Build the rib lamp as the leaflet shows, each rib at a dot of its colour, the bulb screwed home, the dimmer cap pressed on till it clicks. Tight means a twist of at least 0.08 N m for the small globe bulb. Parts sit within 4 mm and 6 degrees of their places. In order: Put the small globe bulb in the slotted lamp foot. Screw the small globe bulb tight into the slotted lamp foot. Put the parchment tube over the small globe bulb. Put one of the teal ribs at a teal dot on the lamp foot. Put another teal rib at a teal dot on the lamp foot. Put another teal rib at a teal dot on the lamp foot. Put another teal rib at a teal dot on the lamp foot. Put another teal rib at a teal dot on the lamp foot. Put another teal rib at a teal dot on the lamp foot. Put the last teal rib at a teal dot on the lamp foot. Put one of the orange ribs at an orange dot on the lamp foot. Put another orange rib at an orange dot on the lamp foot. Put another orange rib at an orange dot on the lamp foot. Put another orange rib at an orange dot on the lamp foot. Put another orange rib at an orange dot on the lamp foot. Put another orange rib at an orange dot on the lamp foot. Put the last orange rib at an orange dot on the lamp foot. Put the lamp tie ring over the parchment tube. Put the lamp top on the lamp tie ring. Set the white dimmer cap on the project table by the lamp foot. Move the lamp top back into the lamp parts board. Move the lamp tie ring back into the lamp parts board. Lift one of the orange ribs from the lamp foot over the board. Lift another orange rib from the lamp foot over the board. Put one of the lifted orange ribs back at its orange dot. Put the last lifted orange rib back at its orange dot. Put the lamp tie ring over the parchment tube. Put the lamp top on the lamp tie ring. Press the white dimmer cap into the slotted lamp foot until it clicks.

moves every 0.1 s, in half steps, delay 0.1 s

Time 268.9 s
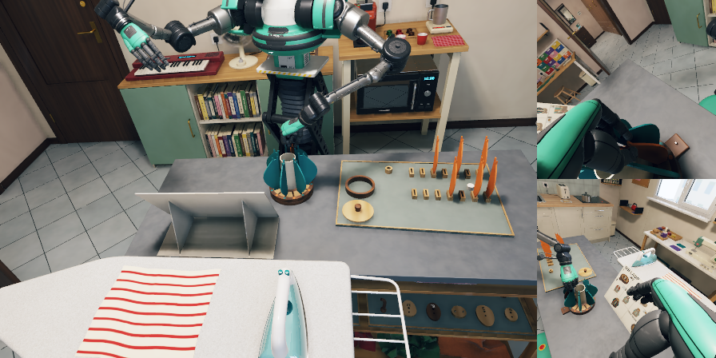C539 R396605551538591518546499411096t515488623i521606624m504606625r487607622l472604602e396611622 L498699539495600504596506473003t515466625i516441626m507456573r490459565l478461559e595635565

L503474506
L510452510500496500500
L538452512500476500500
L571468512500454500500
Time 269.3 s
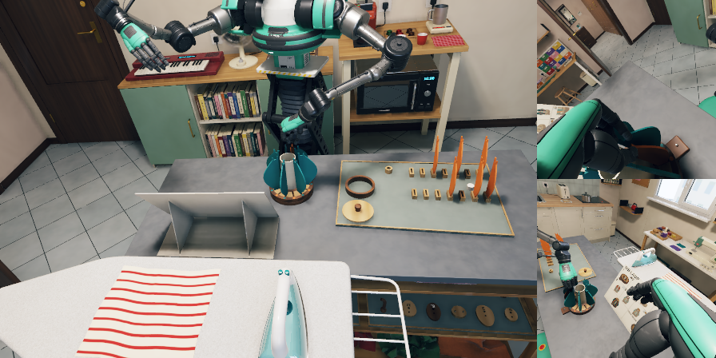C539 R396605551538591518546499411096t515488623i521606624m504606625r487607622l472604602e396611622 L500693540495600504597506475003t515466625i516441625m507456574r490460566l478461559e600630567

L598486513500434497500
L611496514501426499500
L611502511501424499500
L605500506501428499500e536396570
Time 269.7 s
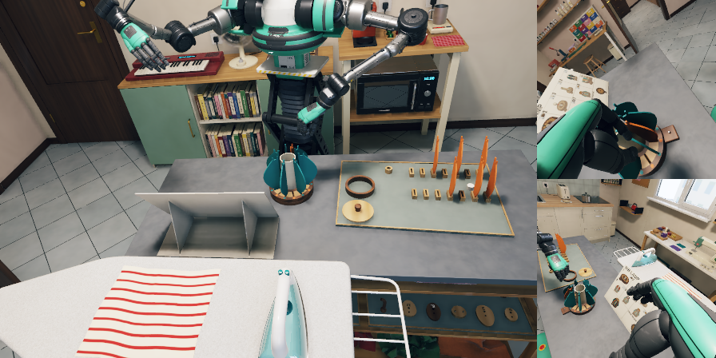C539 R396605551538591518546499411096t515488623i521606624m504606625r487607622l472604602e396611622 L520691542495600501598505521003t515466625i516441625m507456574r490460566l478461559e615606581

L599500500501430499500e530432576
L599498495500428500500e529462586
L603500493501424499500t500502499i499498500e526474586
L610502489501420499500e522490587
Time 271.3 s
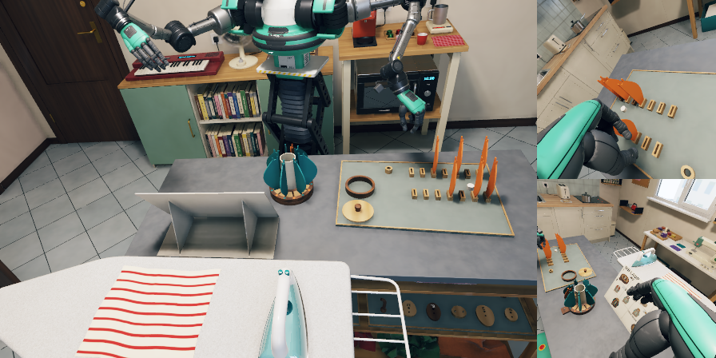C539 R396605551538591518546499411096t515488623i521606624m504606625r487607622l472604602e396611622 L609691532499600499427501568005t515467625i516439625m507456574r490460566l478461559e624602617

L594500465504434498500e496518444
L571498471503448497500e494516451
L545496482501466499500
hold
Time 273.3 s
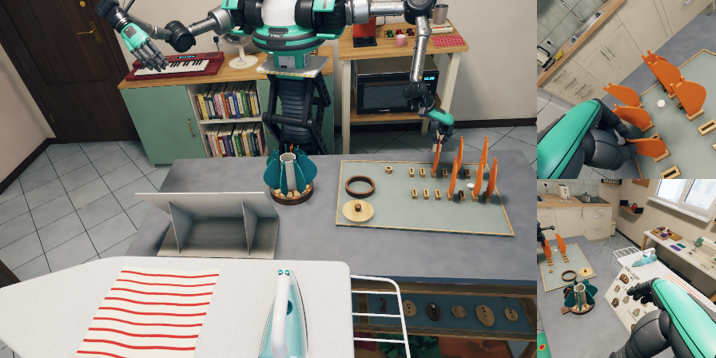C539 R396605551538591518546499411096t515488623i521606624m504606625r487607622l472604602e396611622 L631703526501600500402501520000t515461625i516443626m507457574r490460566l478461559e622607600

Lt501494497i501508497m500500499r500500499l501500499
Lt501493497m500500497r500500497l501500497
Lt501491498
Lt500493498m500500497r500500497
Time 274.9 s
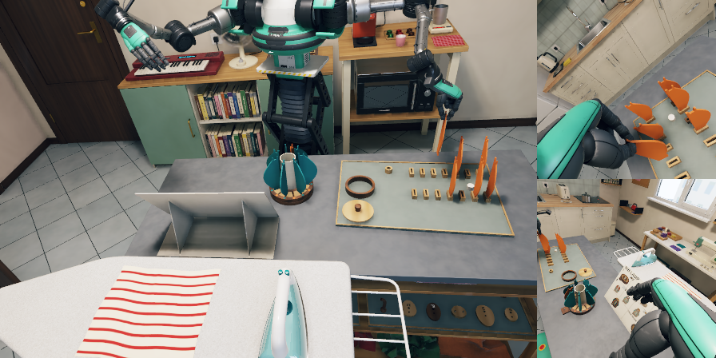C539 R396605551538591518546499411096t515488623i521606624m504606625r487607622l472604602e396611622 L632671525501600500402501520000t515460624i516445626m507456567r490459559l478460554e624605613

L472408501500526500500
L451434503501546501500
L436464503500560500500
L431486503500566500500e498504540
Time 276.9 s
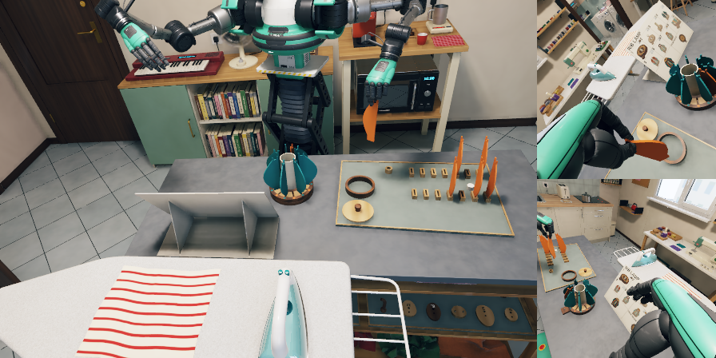C539 R396605551538591518546499411096t515488623i521606624m504606625r487607622l472604602e396611622 L569656527498600498569503572000t515460624i516445626m507456567r490459559l478460554e625607621

L432498502500566500500
L432498505500566500500
L432500505501568501500
L434498503501566501500
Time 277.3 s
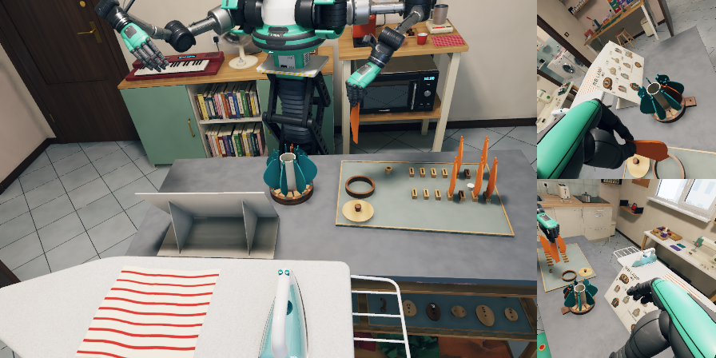C539 R396605551538591518546499411096t515488623i521606624m504606625r487607622l472604602e396611622 L554656528497600499595503533000t515460624i516445626m507456567r490459559l478460554e624609606

L432498502499566501500
L432498502499566501500
L432500502501566501500
L434500503501566501500
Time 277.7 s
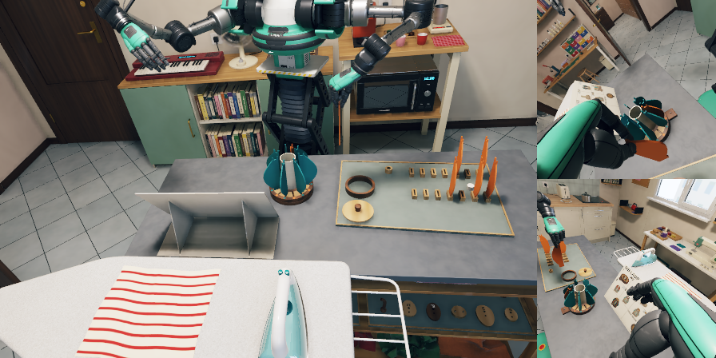C539 R396605551538591518546499411096t515488623i521606624m504606625r487607622l472604602e396611622 L540655528496600500599504485000t515460624i516445626m507456567r490459559l478460554e618608588

L431498503500566500500
L431498503500566500500
L432498502500566500500
L434498503500566500500e417490421
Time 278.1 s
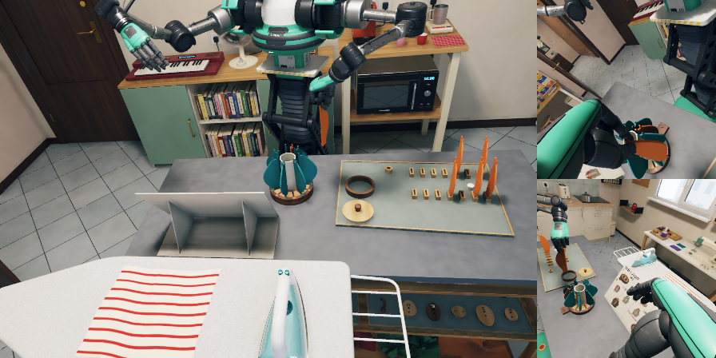C539 R396605551538591518546499411096t515488623i521606624m504606625r487607622l472604602e396611622 L524655529497600503577504437000t515460624i516445626m507456567r490459559l478460554e603607565

L432498502500566500500e409488427
L432498502500564500500e404492436
L442500503500556500500e411498449
L453498503500544500500e433494466
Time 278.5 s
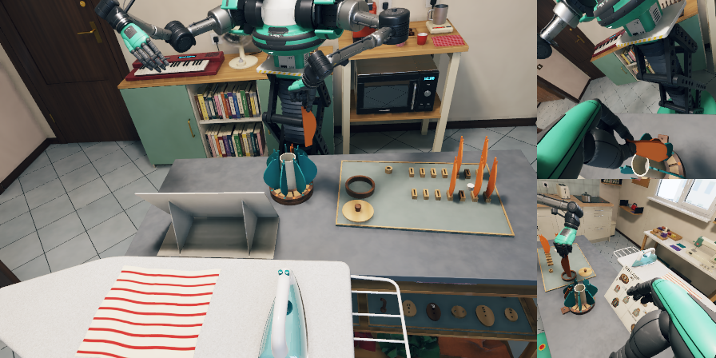C539 R396605551538591518546499411096t515488623i521606624m504606625r487607622l472604602e396612622 L512655529498600504546505411000t515460624i516445626m507456567r490459559l478460554e589606554

L476500502500524500500
L493500502
hold
L501498501500500500500
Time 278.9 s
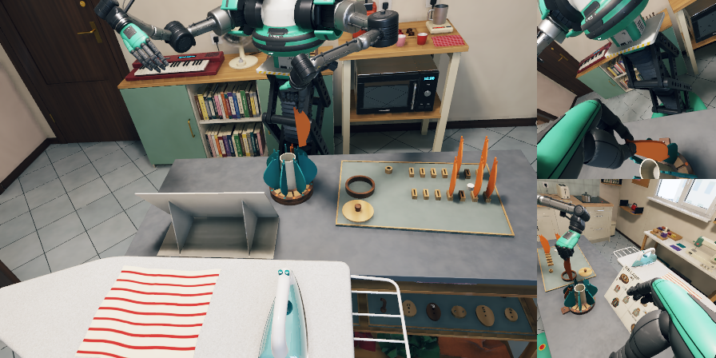C539 R396605551538591518546499411096t515488623i521606624m504606625r487607622l472604602e396612622 L507655529498600505532505405000t515460624i516445626m507456567r490459559l478460554e579605549

L501504501
L497518500499498499500
L496538502499494499500
L496568502499492499500
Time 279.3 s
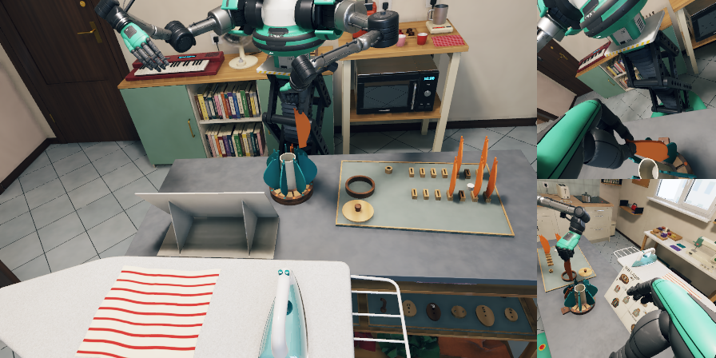C539 R396605551538591518546499411096t515488623i521606624m504606625r487607622l472604602e396612622 L507659529499600504533504406000t515460624i516445626m507456567r490459559l478460554e579606549

L499594501499492499500
L499606501e493532499
L500606500e490530499
L500600500e486530498
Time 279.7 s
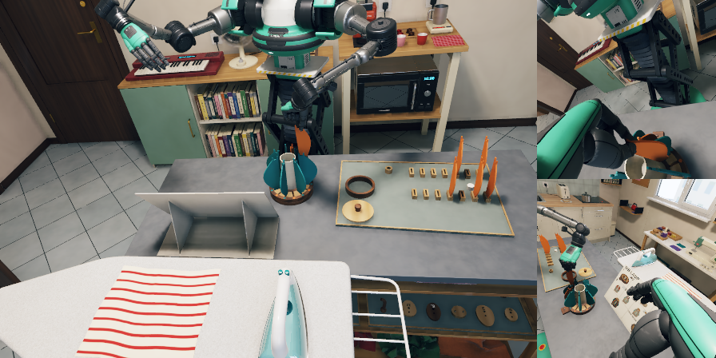C539 R396605551538591518546499411096t515488623i521606624m504606625r487607622l472604602e396612622 L506677529500600504537504407000t515460624i516445626m507456567r490459559l478460554e578611549

L499592501e484534499
L499566501e489524500
L500540500
L503520500
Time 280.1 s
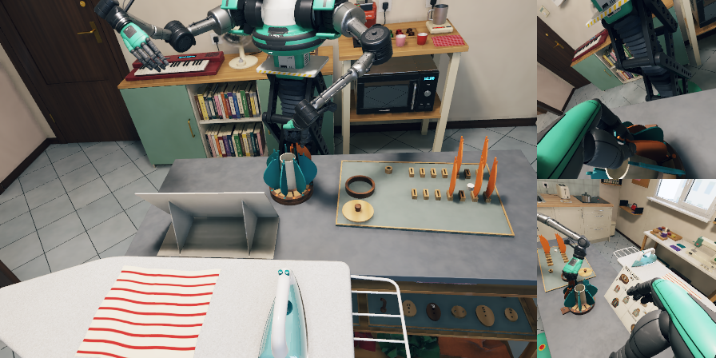C539 R396605551538591518546499411096t515488623i521606624m504606625r487607622l472604602e396611622 L506694529500600504537504407000t515460624i516445626m507456567r490459559l478460554e574618548

hold
hold
hold
L499498501500496503500
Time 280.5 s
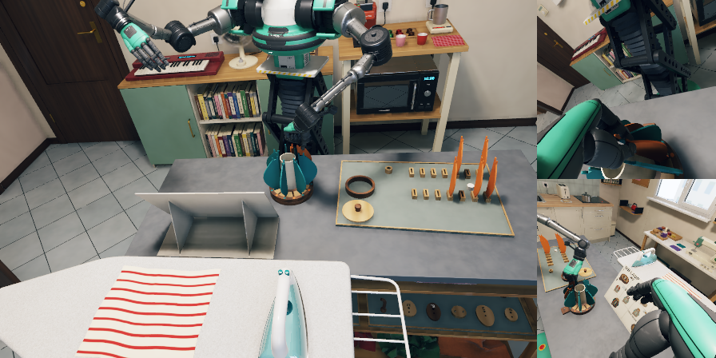C539 R396605551538591518546499411096t515488623i521606624m504606625r487607622l472604602e396611622 L506695529500600504537503407000t515460624i516445626m507456567r490459559l478460554e574618548

L499500501
L500504503501496501500
L500510503
L500512500
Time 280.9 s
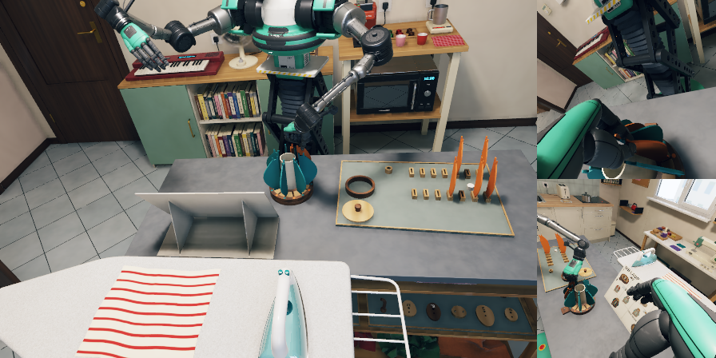C539 R396605551538591518546499411096t515488623i521606624m504606625r487607622l472604602e396611622 L506696530498600504539505408000t515460624i516445626m507456567r490459559l478460554e575619549

L500512500
L500508500
hold
L500500500
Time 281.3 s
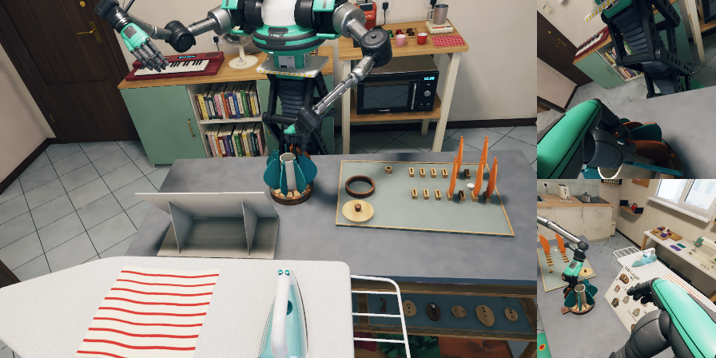C539 R396605551538591518546499411096t515488623i521606624m504606625r487607622l472604602e396611622 L506698530498600504539505408000t515460624i516445626m507456567r490459559l478460554e574620549

hold
L500500500
L500504500
L501508499500502500500t502494498i501504499
Lt500498500i500501500
L501502501t500501500i500499500
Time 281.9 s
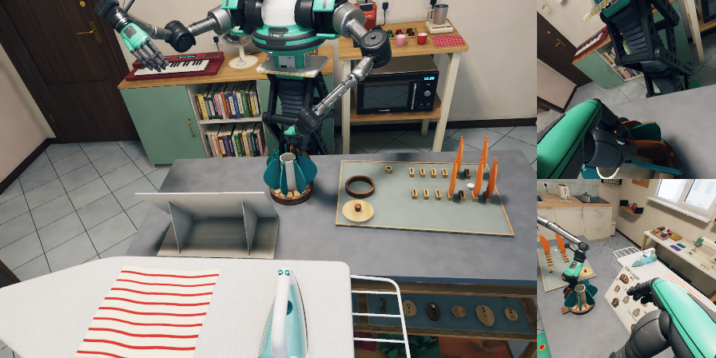C539 R396605551538591518546499411096t515488623i521606624m504606625r487607622l472604602e396611622 L506699529498600504539505408000t515460624i516444626m507456567r490459559l478460554e574621549

Lt500502500
Lt500502500i500499500
L500500500t500503500i500498500
Lt500504500i499496500
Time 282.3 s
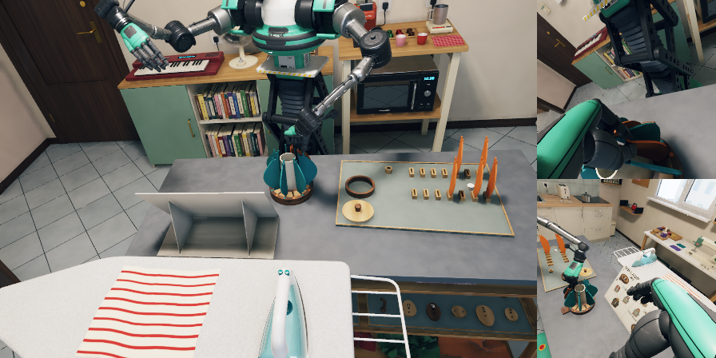C539 R396605551538591518546499411096t515488623i521606624m504606625r487607622l472604602e396611622 L506699529498600504539504408000t515462625i516444626m507456567r490459559l478460554e574621549

Lm500500502r500500502l500500502
Lm500501503l501501503
Li500499500m500502504l501502503
Lm500501504r500500502l501501503
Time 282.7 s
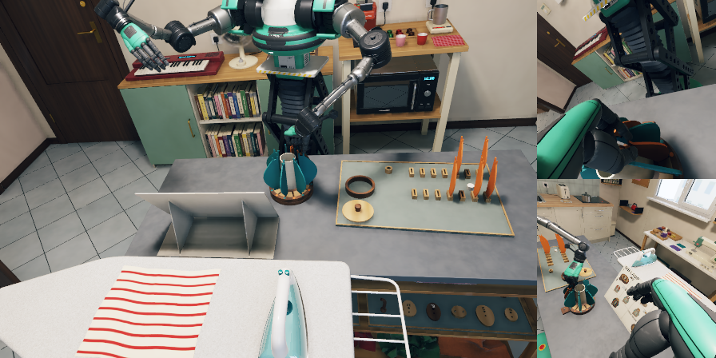C539 R396605551538591518546499411096t515488623i521606624m504606625r487607622l472604602e396611622 L506699529498600504539505408002t515466625i515440626m507457570r490459561l479461556e574621549

Lr500500502l500500502
Lr500500502l500500502
Lm499499502r500500502
Lr500500502l500500501
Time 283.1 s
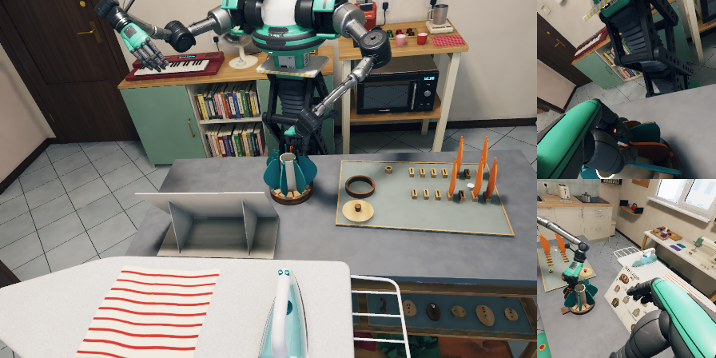C539 R396605551538591518546499411096t515488623i521606624m504606625r487607622l472604602e396611622 L506699529498600504539505408002t515466625i516440626m507457572r490459564l479461559e574621549

L501494501
L506474503r500501501
L514452502500496500500r500501501
L537448493499472499500
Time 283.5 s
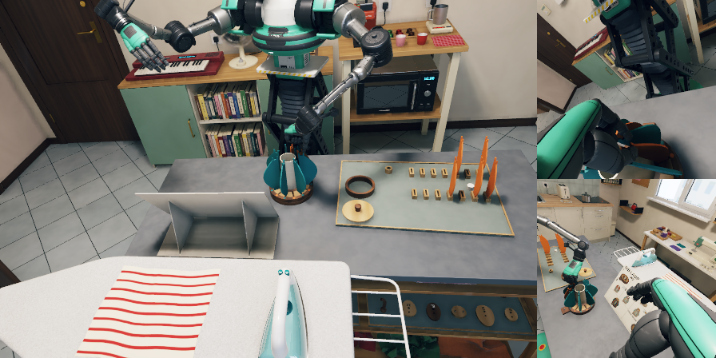C539 R396605551538591518546499411096t515488623i521606624m504606625r487607622l472604602e396611622 L507696530498600504539504408002t515466625i516440626m506457574r490459565l478461559e575620549

L560456486499446499500e587470536
L581470478500428500500e605474555
L588478474500418500500e608478569
L591486474500414500500e602484581
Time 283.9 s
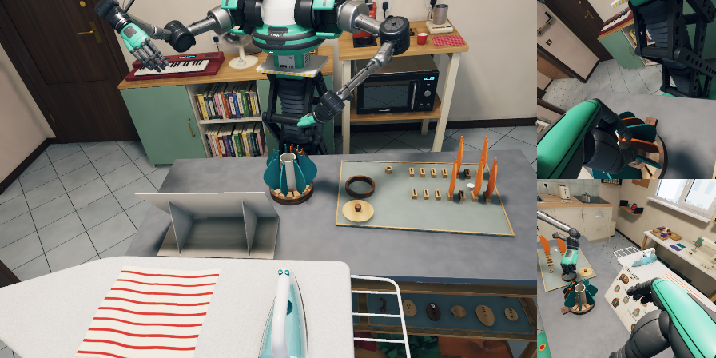C539 R396605551538591518546499411096t515488623i521606624m504606625r487607622l472604602e396611622 L520688526498600502571503430002t515466625i516440626m506457574r490460566l479461559e591614556

L590488475500412500500e593484585
L591486474500412500500
L591492474500414500500t500502500i500499500
L591496474500414500500
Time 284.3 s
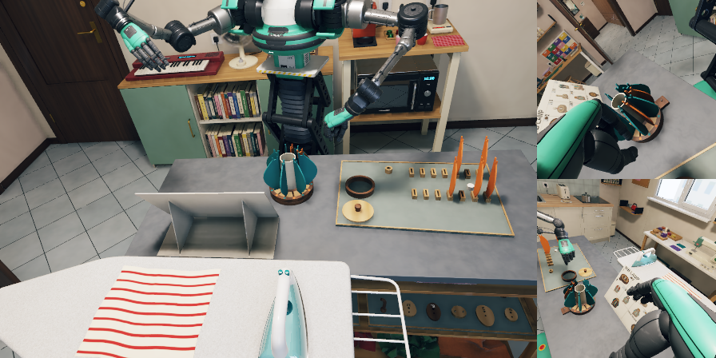C539 R396605551538591518546499411096t515488623i521606624m504606625r487607622l472604602e396611622 L542685520497600501600503493003t515466625i516440626m506457574r490460566l479461559e613610578

L591498471499414499500
L591500471499412499500e537486577
L591500471501412499500e527488567
L590500472501414499500
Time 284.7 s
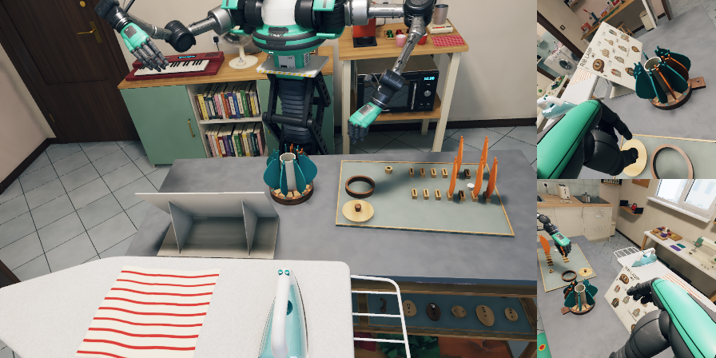C539 R396605551538591518546499411096t515488623i521606624m504606625r487607622l472604602e396612622 L561685514498600499585502552005t515468625i516440626m506457574r490460566l479461559e621607593

L591502474501414499500
L591502474500414500500
L590502472501412499500
L591502471501412499500e505496518
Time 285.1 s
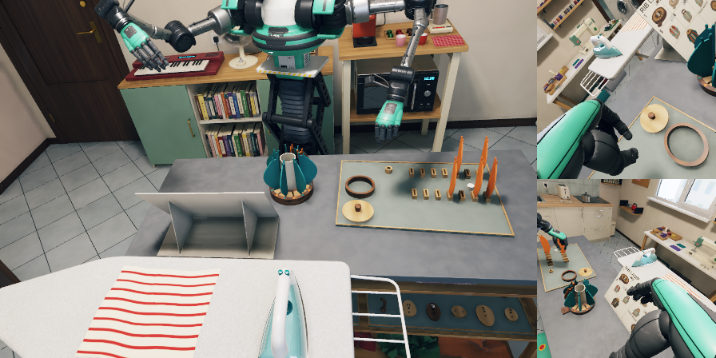C539 R396605551538591518546499411096t515488623i521606624m504606625r487607622l472604602e396611622 L578685510498600499546502589005t515468625i516440626m506457574r490460566l479461559e622603600

L591502468500412497500
L594504468500412497500
L594508468501412496500
L595510469503412497500
